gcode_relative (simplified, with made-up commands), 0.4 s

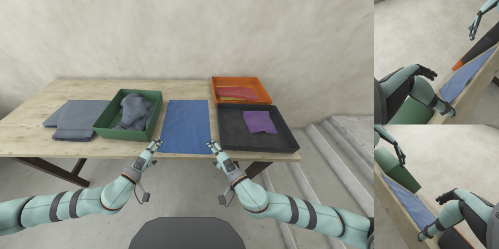R 404 -103 850, 67 31 -68, 61 28 74, 79, tips 13 -7 104, 18 85 106, 3 86 106. L 411 123 848, 67 -31 -68, -61 28 -74, 79, tips 12 7 104, 18 -85 105, 3 -85 106. Base. Head 0 40. Camera 166 0 1322, 64 0 -77, 0 -100 0

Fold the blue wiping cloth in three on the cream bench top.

T1 G91 G1 X13.4 Y-0.9 Z-51.0 A0.9 B-2.2 C0.8 S79.4
T2 G91 G1 X12.8 Y0.2 Z-49.4 A-0.7 B-2.0 C-0.9 S79.0
